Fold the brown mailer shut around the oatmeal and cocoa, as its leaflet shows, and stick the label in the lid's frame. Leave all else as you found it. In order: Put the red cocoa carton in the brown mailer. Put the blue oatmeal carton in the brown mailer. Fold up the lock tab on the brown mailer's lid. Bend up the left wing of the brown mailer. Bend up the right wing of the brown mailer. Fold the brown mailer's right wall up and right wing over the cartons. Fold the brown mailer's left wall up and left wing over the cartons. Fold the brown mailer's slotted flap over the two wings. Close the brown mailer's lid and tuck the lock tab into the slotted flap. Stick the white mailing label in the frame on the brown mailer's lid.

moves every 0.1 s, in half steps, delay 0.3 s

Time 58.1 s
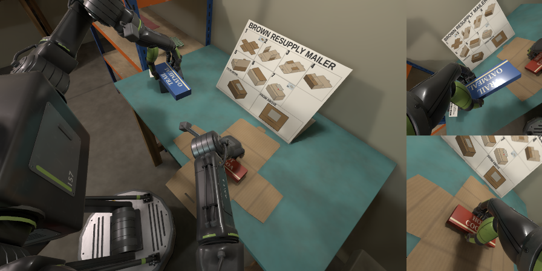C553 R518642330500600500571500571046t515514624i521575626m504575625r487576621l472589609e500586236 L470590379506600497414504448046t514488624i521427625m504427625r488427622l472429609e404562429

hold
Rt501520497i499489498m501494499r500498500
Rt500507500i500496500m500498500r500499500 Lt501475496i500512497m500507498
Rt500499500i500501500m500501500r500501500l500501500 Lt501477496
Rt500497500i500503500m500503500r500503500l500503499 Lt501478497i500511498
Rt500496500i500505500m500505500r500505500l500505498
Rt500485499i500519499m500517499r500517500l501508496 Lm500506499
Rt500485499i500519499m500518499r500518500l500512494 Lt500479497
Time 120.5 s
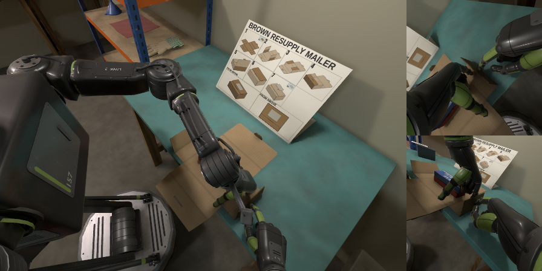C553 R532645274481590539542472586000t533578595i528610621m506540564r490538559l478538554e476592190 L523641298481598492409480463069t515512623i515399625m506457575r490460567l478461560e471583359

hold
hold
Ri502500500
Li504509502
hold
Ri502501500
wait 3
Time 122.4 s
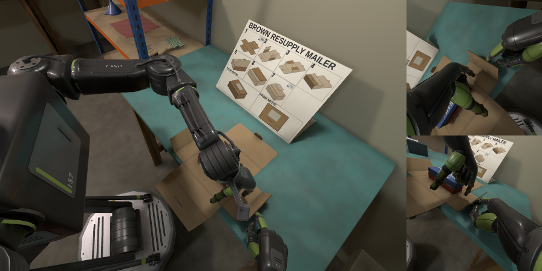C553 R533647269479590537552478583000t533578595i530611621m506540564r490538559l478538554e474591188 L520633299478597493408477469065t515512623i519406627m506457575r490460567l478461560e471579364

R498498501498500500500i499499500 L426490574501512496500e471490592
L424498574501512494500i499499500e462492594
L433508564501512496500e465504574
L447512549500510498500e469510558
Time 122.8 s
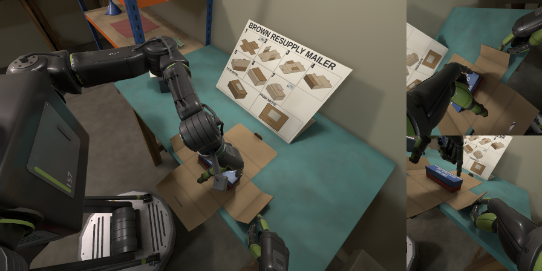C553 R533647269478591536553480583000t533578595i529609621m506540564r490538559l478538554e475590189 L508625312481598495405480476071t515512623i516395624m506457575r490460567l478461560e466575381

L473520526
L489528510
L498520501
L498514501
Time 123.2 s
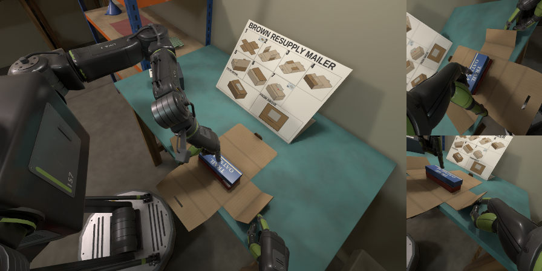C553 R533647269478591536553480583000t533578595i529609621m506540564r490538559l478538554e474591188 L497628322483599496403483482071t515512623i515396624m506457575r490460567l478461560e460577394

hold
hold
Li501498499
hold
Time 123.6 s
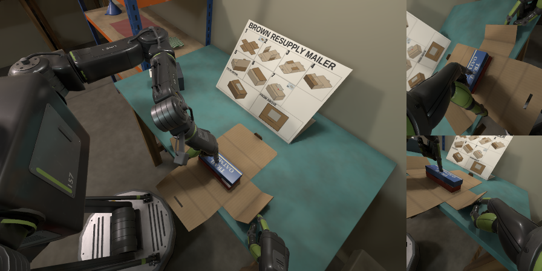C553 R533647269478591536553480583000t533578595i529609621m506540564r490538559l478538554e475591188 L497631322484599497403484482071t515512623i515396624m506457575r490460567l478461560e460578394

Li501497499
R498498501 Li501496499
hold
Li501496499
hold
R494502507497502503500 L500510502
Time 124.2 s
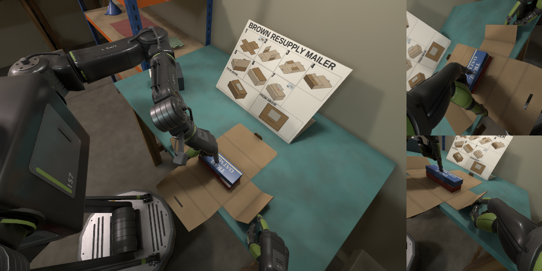C553 R533647269478591536553480583000t533578595i529609621m506540564r490538559l478538554e475591188 L497631322484599497403484482071t515512623i515395624m506457575r490460567l478461560e460578394

R488506514496504507500 L500512502
R485506517497502505500
R485506519 L497512503501500504500
R488502516 Li502497499
R491498510i501501500
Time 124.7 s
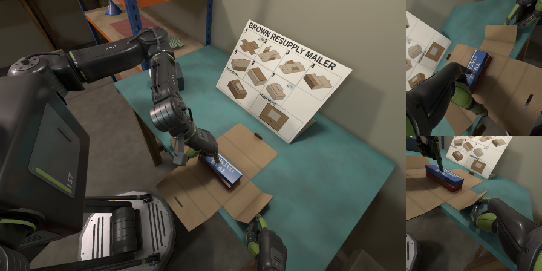C553 R531648271476591535555483582000t533578595i529609621m506540564r490538559l478538554e475591189 L497631322485599497403485482071t515512623i515395624m506457575r490460567l478461560e460578394

R492488508503498497500
R489478512506496493500e495488495 Li502496499
R487472519507492489500e497492497
R486468523507488487500e497498497
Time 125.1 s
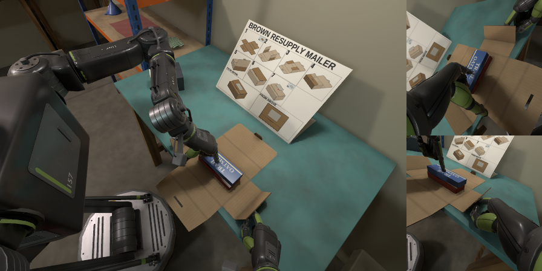C553 R530649273476591534555484582000t533578595i527609622m506540564r490538559l478538554e475591189 L497631322486599497403485482071t515512623i515395624m506457575r490460567l478461560e460578394

R481470526508484485500i504503499
R481474526506484485500i505504499
R490490514499490494500i505503499
R503504497495500505500i506501499 L500510502
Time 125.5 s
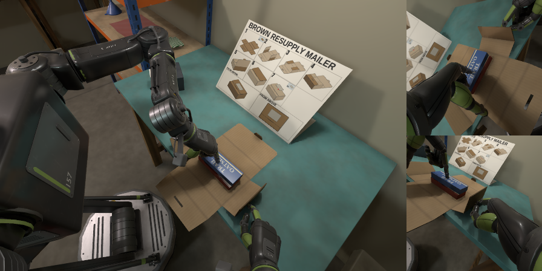C553 R528642276482591538549475583000t533578595i525608622m506540564r490538559l478538554e474589187 L497631322486599497403485482072t515512623i515393623m506457575r490460567l478461560e460578394

R510522484492508515500 Li501499500
R514538479489514518500i503500500
R508542485490512516500i501498501
R501534496493506513500i500498501 Li501500500
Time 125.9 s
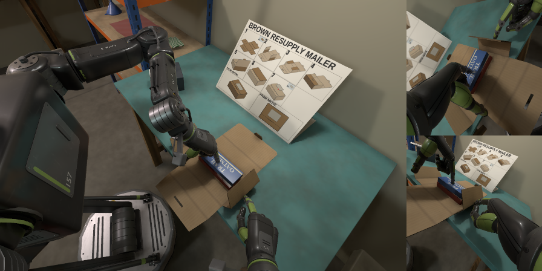C553 R527641277483591538547474585000t533578595i531612620m506540564r490538559l478538554e474589188 L497631322486599497403485482072t515512623i516393623m506457575r490460567l478461560e460578394

R492522508i500499500
R488508514500500502500i498499500
R488500514i497499500
R489494512
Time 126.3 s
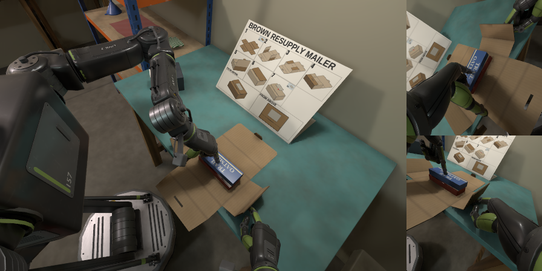C553 R528649274475590535555483582000t533578595i532611621m506540564r490538559l478538554e475591189 L497631322486599497403485482072t515512623i515394623m506457575r490460567l478461560e460578394

R490482514503496497500
R490472516506492491500
R487470519508488483500
R486470525510484476500
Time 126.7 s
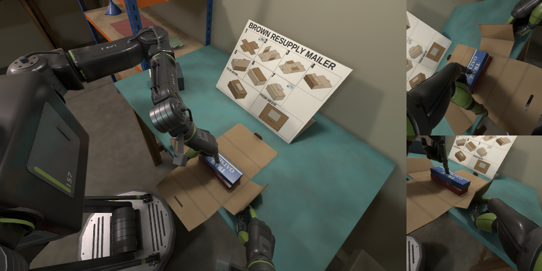C553 R526649277475590535555483582000t533578595i528609621m506540564r490538559l478538554e475591189 L498631322486599497403485482071t515512623i515395624m506457575r490460567l478461560e460578394

R485478529508480475500e500500500
R485486529505480479500i502501500 Li502498499
R489492520501486486500i503502500
R493496511
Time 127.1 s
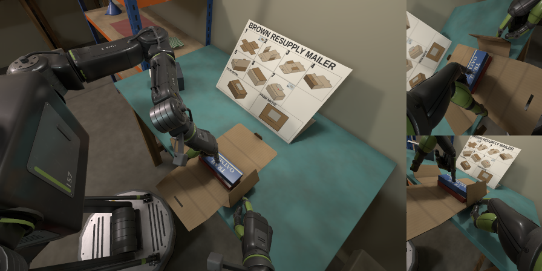C553 R524643281484591539543471586000t533578595i527608622m506540564r490538559l478538554e475591189 L498631322486599497403485482071t515512623i515395624m506457575r490460567l478461560e460578394

R497498503500496498500i504504499
Ri503503499
Ri503503498
Ri502503498
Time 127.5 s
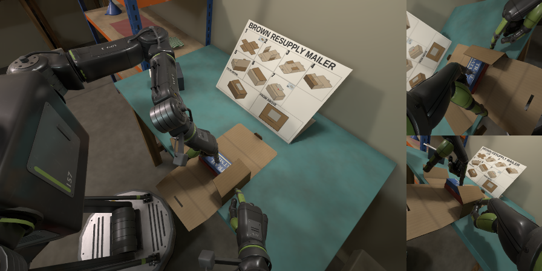C553 R523642285488592539533467588000t533578595i528608622m506540564r490538559l478538554e475591189 L498631322486599497403485482071t515512623i515395624m506457575r490460567l478461560e460578394

hold
R497498503500500500500i502502499
hold
R498498501
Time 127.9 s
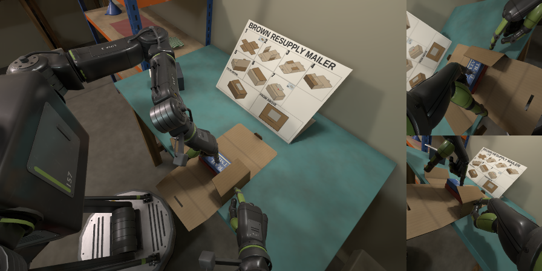C553 R523642284488591539533467588000t533578595i529610621m506540564r490538559l478538554e475591189 L498631322486599497403485482071t515512623i515395624m506457575r490460567l478461560e460578394

Ri501501500 Li501497498
Li501496498
hold
Li501495498
Ri500501499
Li501495497
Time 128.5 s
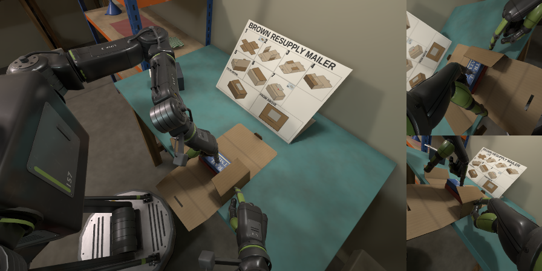C553 R523642285488591539533467588000t533578595i530611621m506540564r490538559l478538554e475591189 L497631322485599497403485482071t515512623i515395624m506457575r490460567l478461560e460578394

R503496497500502502500i500500499
R510494486498508508500i501500500 Li501494497
R516488475498512510500
R523482466497512512500i500499501
R521472472498510510500i500500501
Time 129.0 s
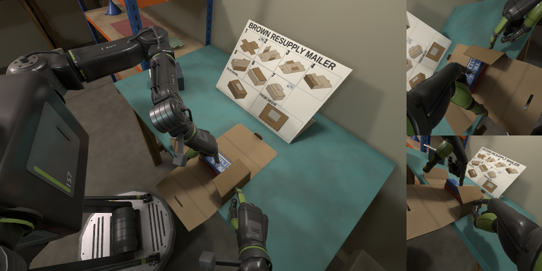C553 R524642283487591539536468588000t533578595i529610621m506540564r490538559l478538554e475591189 L497631322485599497403485482072t515512623i515394623m506457575r490460567l478461560e460578394

R512466484 Li501494497
R502470500499498498500
R492480515500492492500
R485488527501484486500i499500499 Li502494497
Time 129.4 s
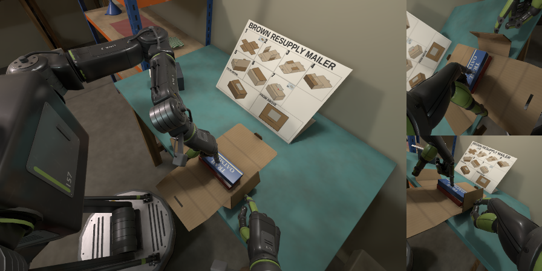C553 R528636277484591539544471585000t533578595i529610622m506540564r490538559l478538554e474589187 L497631322485599497403485482072t515512623i515393623m506457575r490460567l478461560e460578394

R481494534501478480500
R483498537501474478500i500501499e515502514 Li502494497
R487504534501470480500i501500500
R495508530500470482500
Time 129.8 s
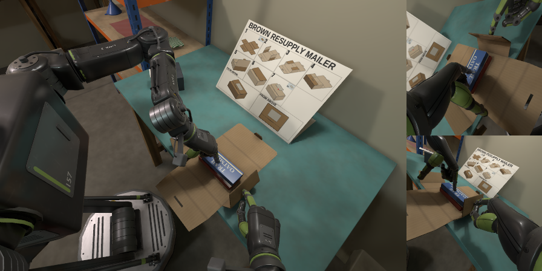C553 R526633282489592538531467589000t533578595i528610621m506540564r490538559l478538554e475589189 L497631322485599497403485482072t515512623i515393623m506457575r490460567l478461560e460578394

R497514528498470483500 Li501494497
R498516524496472484500
R502518519495474486500i500499501
R503516513495478488500i500498501
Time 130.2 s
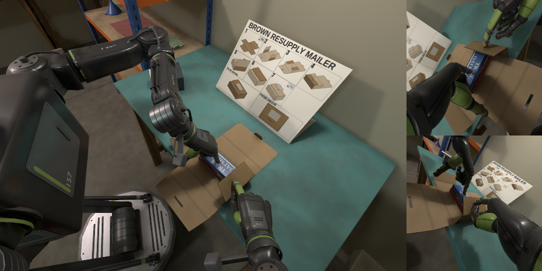C553 R524635289494593536505464593000t533578595i529611621m506540564r490538559l478538554e480591194 L497631322485599497403485482072t515512623i515393623m506457575r490460567l478461560e460578394

R504514507496484491500
R503510505497492495500
hold
Ri500495502
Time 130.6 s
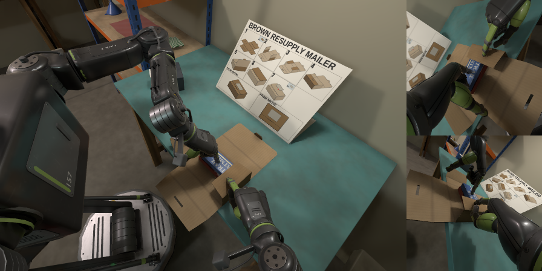C553 R525639291497595532487467594000t533578595i529612621m506540564r490538559l478538554e484593199 L497631322485599497403485482072t515512623i515392623m506457575r490460567l478461560e460578394

hold
Ri500494502
L498506501
Ri499493502 L497500503
L497486505
Ri499492503 L494468507
L490452514498502500500i500499499
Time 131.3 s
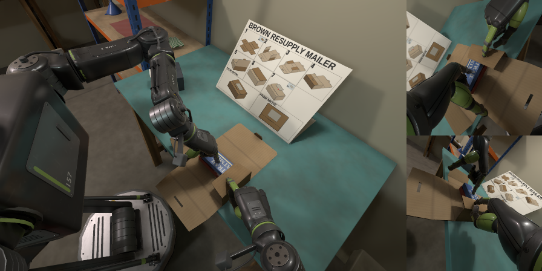C553 R525639292497594533486467593000t533578595i529612620m506540564r490538559l478538554e484594200 L497631322485599497403485482073t515512623i515392623m506457575r490460567l478461560e460578394

L486448525499506496500i499502501
Ri498491503 L486462534498514491500i499503501
R498504500 L488484540498522485500
L489498543497526481500
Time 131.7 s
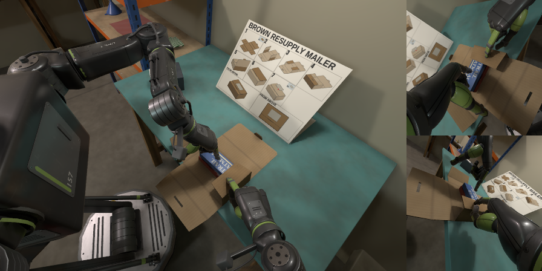C553 R525639292496594533485467593000t533578595i530612620m506540564r490538559l478538554e484594200 L496624325485599497403484483073t515512623i516392623m506457575r490460567l478461560e458573397

Ri499491503 L489506545495528480500
L489508545495528480500
L489506545497526481500
L491506543497526481500
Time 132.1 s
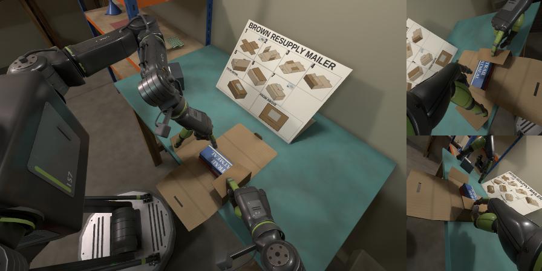C553 R525639292496594533485467593000t533578595i529611621m506540564r490538559l478538554e484594200 L494621333496600497400496501071t515512623i515394624m506457575r490460567l478461560e446576411

Ri498491504 L491506543495528480500
L489508543495528478500e410514546
Ri498490504 L491508545495528478500
Ri499491503 L491506545497528481500
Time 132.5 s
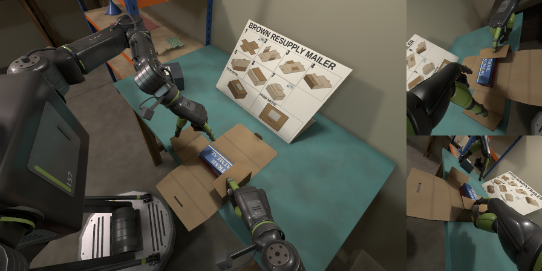C553 R525639292496594533485467593000t533578595i529611621m506540564r490538559l478538554e484594200 L493623343510599493403511521071t515512623i515394624m506457575r490460567l478461560e429581423

Ri499492503 L491508543497526481500
Ri499492502 L493506535496522483500
L496502526497516487500
L498500516498510493500
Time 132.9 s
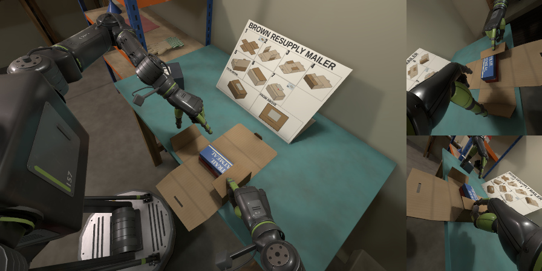C553 R525639292496594533485467593000t533578595i529610622m506540564r490538559l478538554e484594200 L491625353523596487413526541071t515512623i515394624m506457575r490460567l478461560e410583430

Ri499491503 L499500506499504498500
Ri499491503
hold
hold
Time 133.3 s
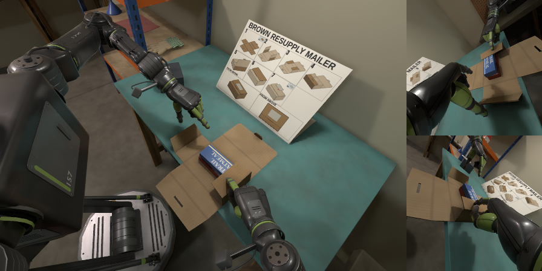C553 R525639292496594533485467593000t533578595i529610621m506540564r490538559l478538554e484594200 L491625358529594482420534549071t515512623i515394624m506457575r490460567l478461560e404583431

hold
hold
L501498496
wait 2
Ri499490503
hold
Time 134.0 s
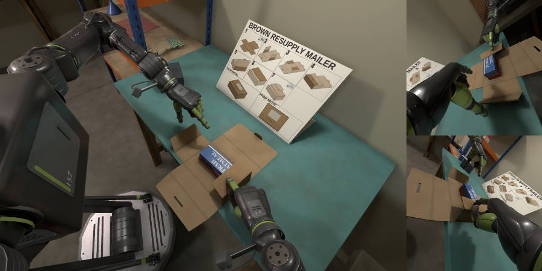C553 R525639292496594533485467593000t533578595i529610621m506540564r490538559l478538554e484594200 L491625357529594482420534549071t515512623i515394624m506457575r490460567l478461560e404583431

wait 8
Ri498491503
hold
hold
hold
L499516498499500498500
L499536496497500495500
L504548493497500495500
L508546485496500493500
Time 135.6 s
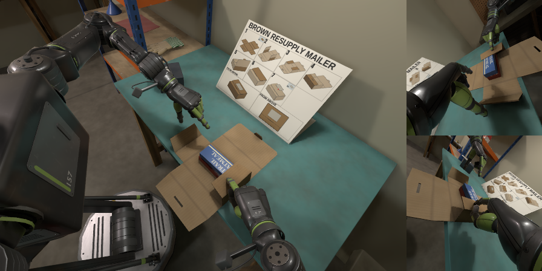C553 R525639292496594533485467593000t533578595i528610621m506540564r490538559l478538554e484594200 L491627357530594482420535549071t515512623i515394624m506457575r490460567l478461560e404584431

Ri499491503 L514532479493500488500
L516514475493500488500
L516502475493500488500
L516498477494498490500
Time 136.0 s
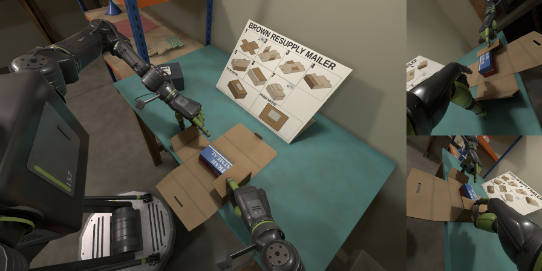C553 R525639292496594533485467593000t533578595i528610621m506540564r490538559l478538554e484594200 L493636354535591478423542548071t515512623i515394624m506457575r490460567l478461560e406591430

L513498482496500493500
L509496488497500495500
L507488489497500495500
L504482491498500493500
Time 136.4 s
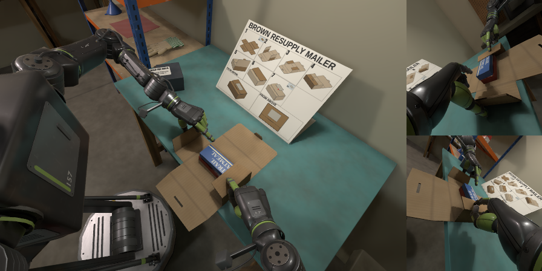C553 R525639292496594533485467593000t533578595i529610621m506540564r490538559l478538554e484594200 L497637349542587474426549546072t515512623i515394624m506457575r490460567l478461560e408597428

L504476491497500495500
L507472487
Ri499491503 L513466483t501497501e523486499
L515464479t502495502e530484497
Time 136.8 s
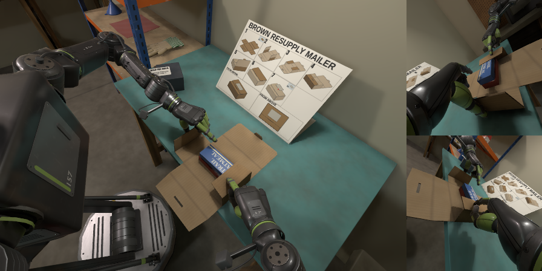C553 R525639292496594533485467593000t533578595i529610621m506540564r490538559l478538554e484594200 L499633347545585472428552545074t514515622i515394624m506457575r490460567l478461560e409598428

L515468479e531490493
L513476481t503493502e524494496
L504488493t503493502
L492504508t503494502
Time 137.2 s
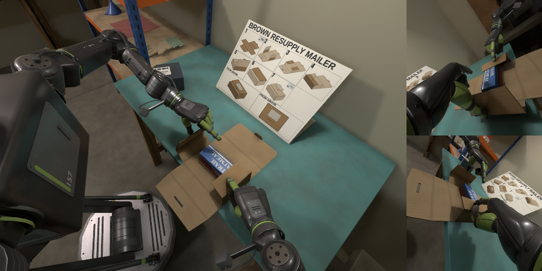C553 R525639292496594533485467593000t533578595i529610621m506540564r490538559l478538554e484594200 L502627344545585472428553545075t514515622i515394624m506457575r490460567l478461560e415596427

L481524520t502495502
Ri499490502 L478538523
L485544517501500502500
L494544507503500505500t502496501
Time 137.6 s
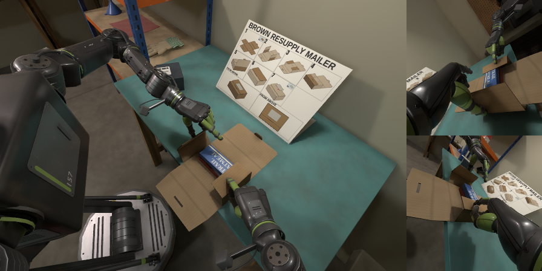C553 R525639292496594533485467593000t533578595i529610621m506540564r490538559l478538554e484594200 L500627345545585472428552545071t515512623i515394624m506457575r490460567l478461560e413596428

R501506496496500499500 L503528497
Ri499491503 L509510488
Ri499491503 L512502484t499502499
L512498484
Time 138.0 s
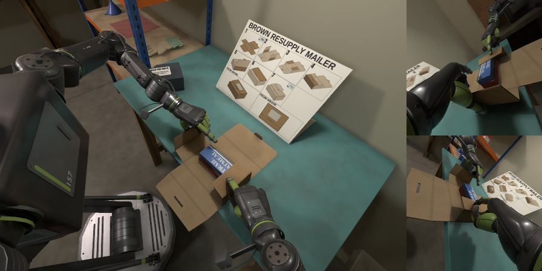C553 R525639292496594533485467593000t533578595i529609621m506540564r490538559l478538554e484594200 L499636347543586473426550545068t517509624i515394624m506457575r490460567l478461560e411598428

Ri499491503 L510488486499500498500
L507478489497500495500
L508470485
L513464481499500498500
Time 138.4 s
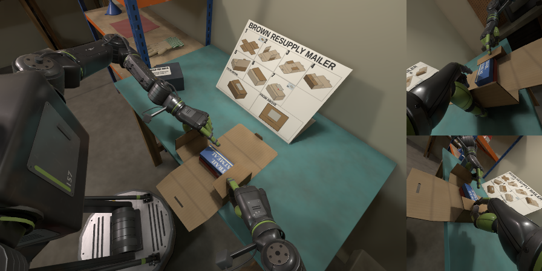C553 R525638292497594533485467593000t533578595i528608621m506540564r490538559l478538554e484594200 L501635344543586473427551545073t515513622i515394624m506457575r490460567l479461560e414600426

Ri500493503 L519466474500502500500t501497500
L522474470503504503500t501496501r500500499
Ri500492503 L522484470505506505500t501495501
Ri499493503 L521490474504506507500e545472486
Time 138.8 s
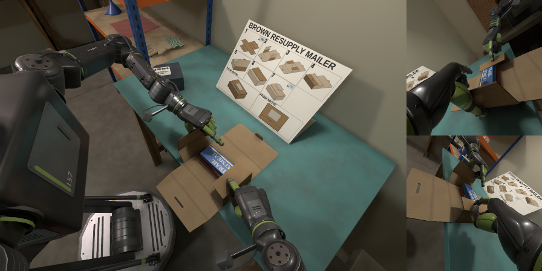C553 R525638292497594533485467593000t533578595i528608622m506540564r490538559l478538554e484594200 L504629340544585472428552545072t515513622i515394624m506457575r490460567l479461560e419599425

L513494482503504505500t502493502l501500499
Ri499493502 L504496491
Ri499492502 Lt502495501
hold
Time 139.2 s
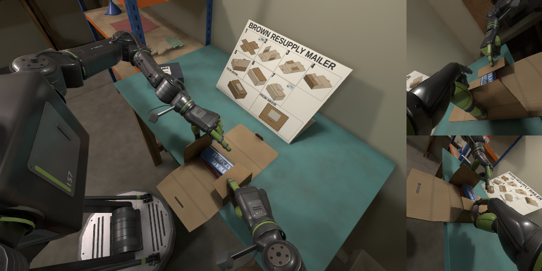C553 R526638292497594533485467593000t533578595i529609622m506540564r490538559l478538554e484594200 L508627335539588473428547550072t514513622i515394624m506457575r490460566l479461560e428594422

Ri500494502 Lt503495501
hold
hold
Ri500494502 Lt503497501
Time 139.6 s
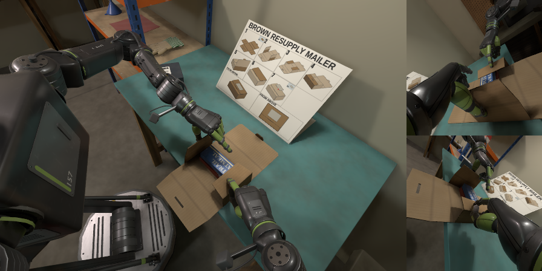C553 R525638292497594533485467593000t533578595i529608622m506540564r490538559l478538554e484594200 L509627335539588473428547550071t515512622i515394624m506457575r490460566l479461559e428594422

Lr500500501
Ri499495502
Lt503496501
hold
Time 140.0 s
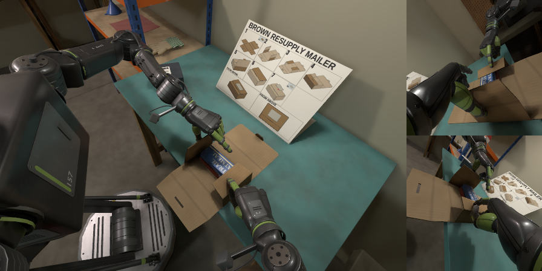C553 R526638292497594533485467593000t533578595i529609622m506540564r490538559l478538554e484594200 L509627335539588473428547550071t515512622i515394624m506457575r490460566l479461559e428594422

Ri500495501
Lr500500499
hold
hold
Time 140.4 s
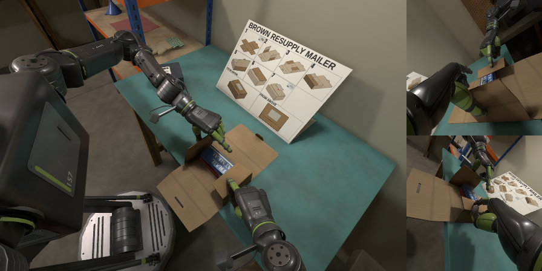C553 R525639292497594533485467593000t533578595i529610621m506540564r490538559l478538554e484594200 L509627335539588473428547550070t515511622i515394624m506457575r490460567l479461559e428594422

hold
hold
Ri500494502
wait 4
Ri499494503
Lr499500499
hold
hold
Ri500495502
hold
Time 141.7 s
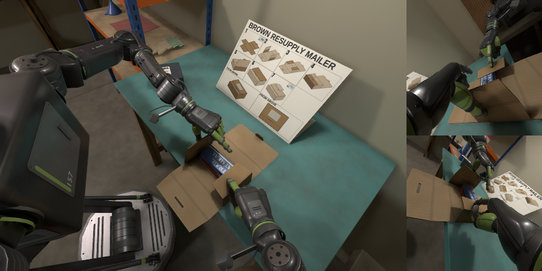C553 R525638292497594533485467593000t533578595i529610622m506540564r490538559l478538554e484594200 L509627335539588473428547550070t515511622i515394624m506457575r490460566l479461559e428594422

hold
Ri499494501 Lr501500500
hold
Ri499495501
Ri500495502 Ll500500501
Ri500494502
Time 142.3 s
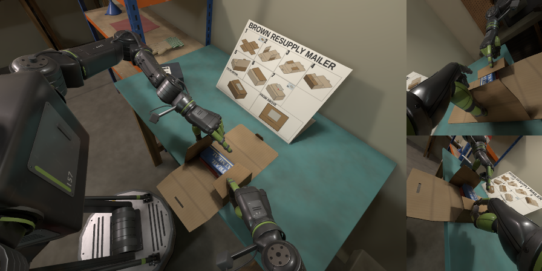C553 R525639292497594533485467593000t533578595i529610621m506540564r490538559l478538554e484594200 L509627335539588473428547550070t515511622i515394624m506457575r490460566l479461559e428594422

hold
Lt502497501
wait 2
Ri499494503 L494496507
L486492515497498497500r499500500
L480486524496496493500
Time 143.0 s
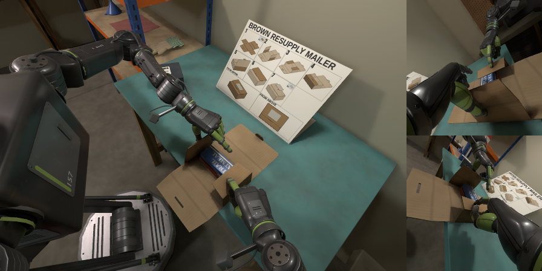C553 R525639292497594533485467593000t533578595i529610621m506540564r490538559l478538554e484594200 L509627335539588473428547550071t515511622i515394624m506457575r490460566l479461560e428594422

L474482529496496493500
L473478533497496495500
Ri500494502 L476474531497494497500t500499500
L482472522t499502500r501500500
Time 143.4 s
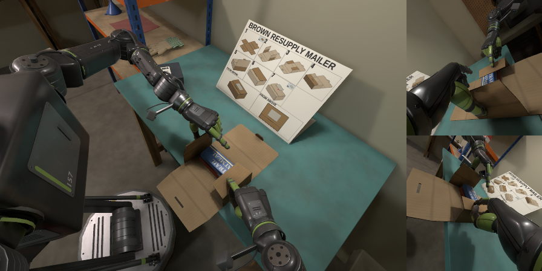C553 R525639292497594533485467593000t533578595i529610622m506540564r490538559l478538554e484594200 L506625339542586472428551548069t517510623i515394624m506457575r490460566l479461560e421594425

L489476512t498503500
L495484505t498503500
hold
hold
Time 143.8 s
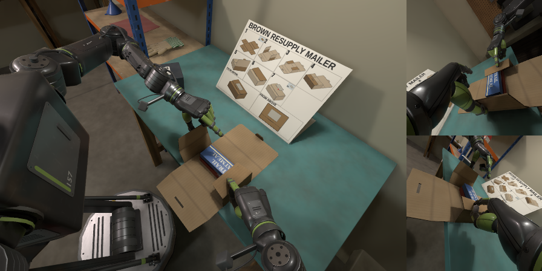C553 R525639292497594533485467593000t533578595i529610622m506540564r490538559l478538554e484594200 L501620344545585472428553545069t516510623i515394624m506457575r490460566l479461560e414591428

hold
Ri499494501
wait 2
Ri499493502
Ri499494502
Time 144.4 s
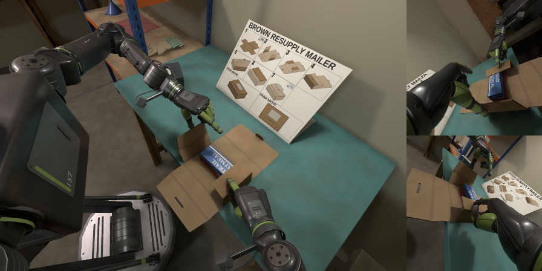C553 R525639292497594533485467593000t533578595i529610621m506540564r490538559l478538554e484594200 L501619345545585472428553545071t515512623i515394624m506457575r490460566l479461560e414590428

hold
Ri500494503
hold
Ri500492503
Ri499493503
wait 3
Ri500494502
hold
Ri500495501
hold
Ri499494502
hold
Ri499493502
hold
